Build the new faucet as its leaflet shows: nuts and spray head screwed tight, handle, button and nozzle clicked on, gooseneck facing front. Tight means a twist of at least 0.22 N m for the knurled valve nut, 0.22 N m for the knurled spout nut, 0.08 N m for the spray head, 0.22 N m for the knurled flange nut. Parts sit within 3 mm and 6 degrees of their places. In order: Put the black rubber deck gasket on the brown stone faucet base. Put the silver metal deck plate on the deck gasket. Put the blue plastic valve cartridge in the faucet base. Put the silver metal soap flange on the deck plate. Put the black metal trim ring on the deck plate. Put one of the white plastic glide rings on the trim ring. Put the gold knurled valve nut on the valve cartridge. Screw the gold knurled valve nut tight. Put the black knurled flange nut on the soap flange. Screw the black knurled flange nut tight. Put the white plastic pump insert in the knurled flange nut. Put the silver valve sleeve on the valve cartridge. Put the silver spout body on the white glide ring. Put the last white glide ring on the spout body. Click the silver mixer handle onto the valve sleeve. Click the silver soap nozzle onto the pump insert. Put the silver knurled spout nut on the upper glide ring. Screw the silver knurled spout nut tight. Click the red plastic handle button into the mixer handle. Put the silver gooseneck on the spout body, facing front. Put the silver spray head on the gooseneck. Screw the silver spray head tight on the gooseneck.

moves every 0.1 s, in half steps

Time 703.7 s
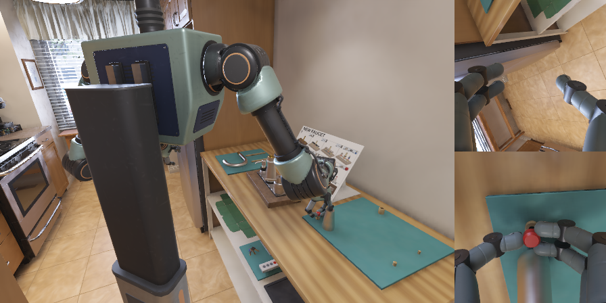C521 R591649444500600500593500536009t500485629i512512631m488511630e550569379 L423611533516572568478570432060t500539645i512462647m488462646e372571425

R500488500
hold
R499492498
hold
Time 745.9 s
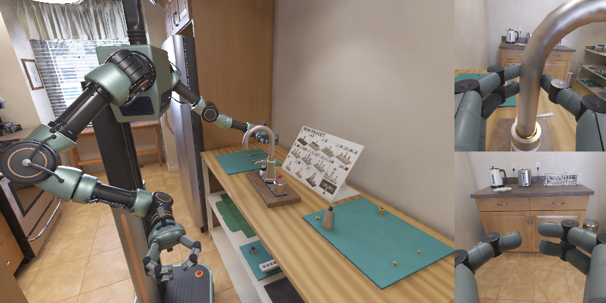C521 R473596335544507411410499455016t500483630i512516630m488516630e387544368 L553588515520495402402498481020t500519645i512482646m488482646e473555554

L498498501
hold
hold
hold
hold
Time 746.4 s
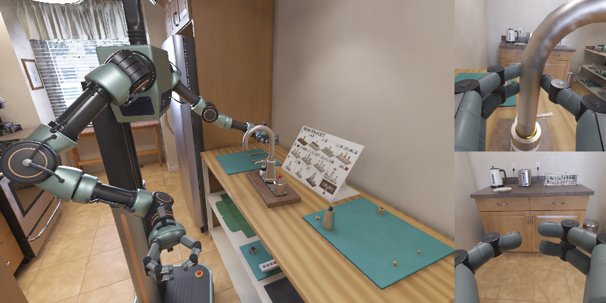C521 R473596335544507411410499456016t500483630i512516630m488516630e387544368 L553588515519496402402497481020t500519645i512482646m488482646e473556554

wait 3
L497500499
hold
L497502499
hold
L497504499
hold
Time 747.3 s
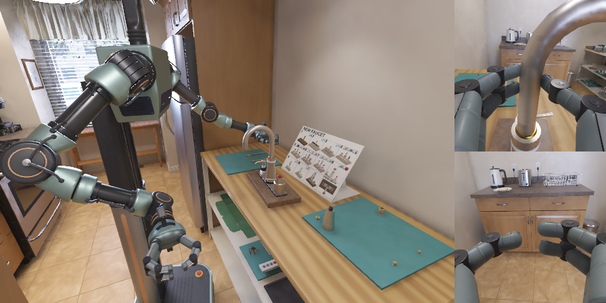C521 R473595335544507411410499455016t500483630i512516630m488516630e387544368 L553588515520495402402498481020t500519645i512482646m488482646e473555554

L498506501
hold
hold
hold
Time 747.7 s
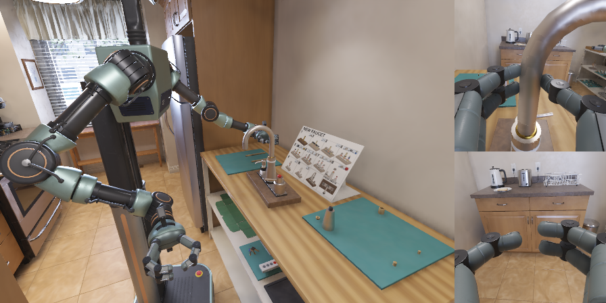C521 R473595335544507411410499455016t500483630i512516630m488516630e387544368 L553588515519495402402498481020t500519645i512482646m488482646e474554554

L500498500
hold
hold
L498500501
hold
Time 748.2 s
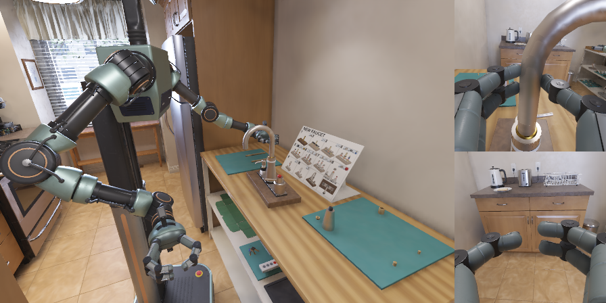C521 R473596335544507411410499456016t500483630i512516630m488516630e387544368 L553588515519496402402497481020t500519645i512482646m488482646e473555554

L498498501
hold
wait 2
Lt500479491i500516494m500518493
L496502502t500492497i500506498m500507498
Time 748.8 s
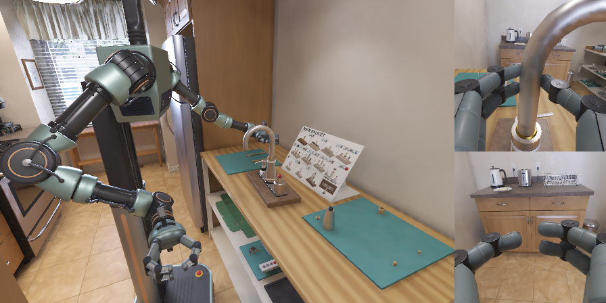C521 R473596335544507411410499456016t500483630i512516630m488516630e387544368 L553588515519496402402497481020t500519645i512482646m488482646e473555554

L496504502t500501500i500499500m500499500
L496504500t500502500i500498500m500498500
Lt500502500i500497500m500497500
hold
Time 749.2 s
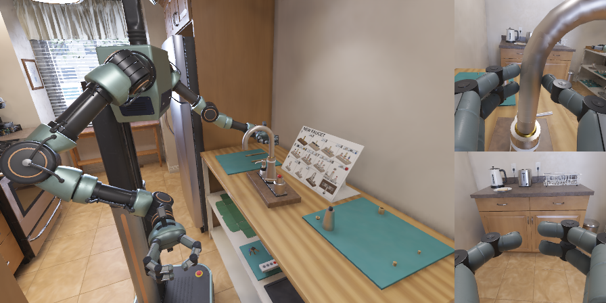C521 R473595335544507411410499455016t500483630i512516630m488516630e387544368 L553589515520496402402497481025t500522645i512481646m488480646e473555554

L498498501t500501500
hold
Lt500503500i500497500m500497500
Lt500512500i500488500m500489500
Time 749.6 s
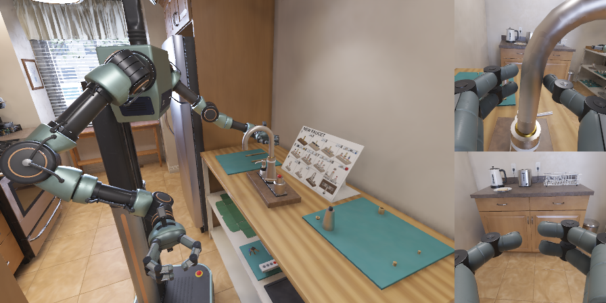C521 R473595335544507411410499456016t500483630i512516630m488516630e387544368 L553589515520496402402497481030t500524645i512478646m488477646e473555554

Lt500516500i500484500m500484500
Lt500513500
Li500492500
hold
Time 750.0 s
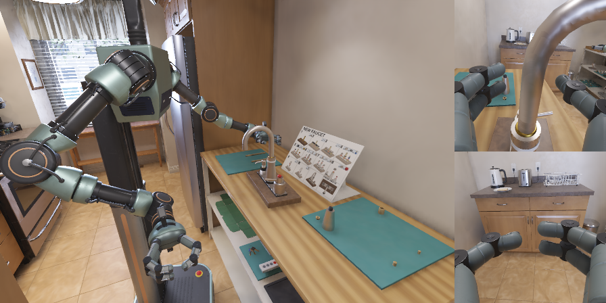C521 R473596335544507411410499455016t500483630i512516630m488516630e387544368 L553589515520496402402497481059t500539645i512463646m488463646e473555554

L497498503
L494496518500496500500
L490492534500492500500
L480492556502486499500
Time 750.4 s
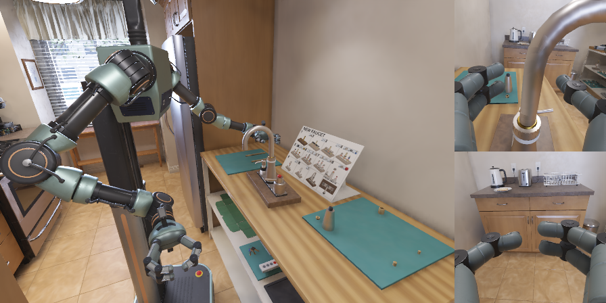C521 R473596335544507411410499455016t500483630i512516630m488516630e387544368 L553589518522496403403497478060t500539645i512463646m488462646e470557556

L472488568499482498500
L463490574499476498500
L460492571500474500500
L459496562500474500500
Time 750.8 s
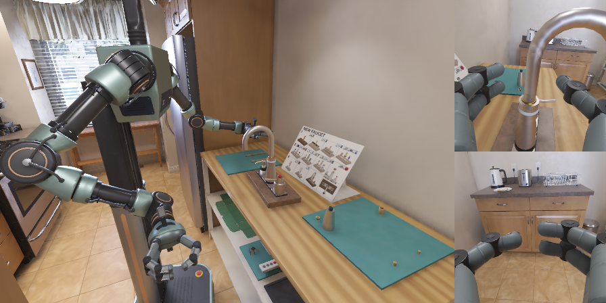C521 R473595335544507411410499455016t500483630i512516630m488516630e387544368 L546587534539497408408497461060t500539645i512462646m488462646e452566564

L460498555502476499500
L466504542513482499500
L471508529525488498500
L473510520532492498500
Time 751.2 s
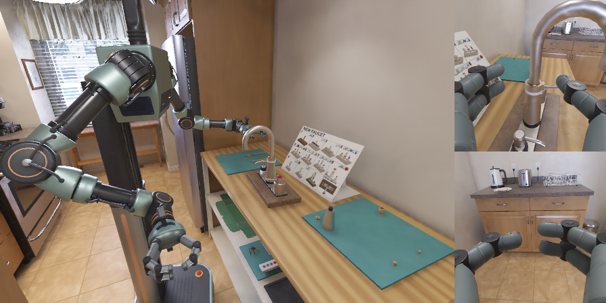C521 R473595335544507411410499455016t500483630i512516630m488516630e387544368 L540588542549505413413502451060t500539645i512462646m488462646e436568572

L474512515532494498500
L473512513532494498500
L474514511532494500500
L474514511534494499500
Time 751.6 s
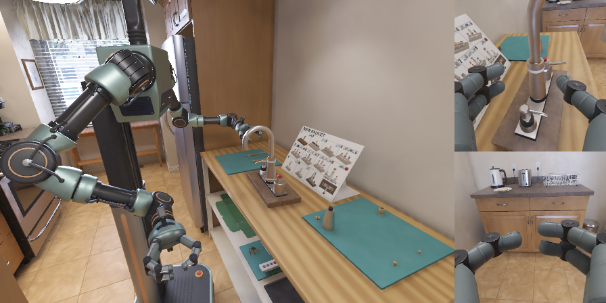C521 R473595335544507411410499455016t500483630i512516630m488516630e387544368 L535592545553525419415515449060t500539645i512462646m488462646e426566577

L475514513532494498500
L473514513532492498500
L475514513532492500500
L473514513534494499500
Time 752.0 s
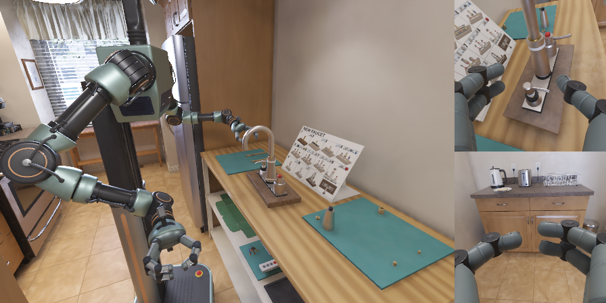C521 R473595335544507411410499456016t500483630i512516630m488516630e387544368 L529596549558544432419530450060t500539645i512462646m488462646e417564582

L472514511532494500500
L472514511532494500500
L476514510532494500500
L474514511534494499500
